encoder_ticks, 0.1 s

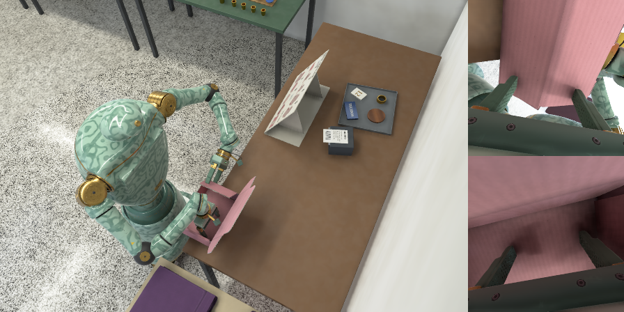R joints 62 18 -70 104 91 -126 119, 456 -40 16, 15 0 -99, -1 -100 0, 100. L joints 26 58 -38 121 125 -58 40, 374 119 86, 0 -91 -42, 1 -42 91, 87. Torso joints 259. Base. Camera 987 -524 1715, -31 42 -85, 87 48 -7
2753,2248,1252,3232,3083,613,3398,100,2345,2713,1614,3428,3473,1391,2500,87,259,0,0,2048

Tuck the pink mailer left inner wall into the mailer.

2740,2249,1253,3224,3065,626,3381,100,2441,2711,1539,3468,3339,1354,2677,83,258,0,0,2048
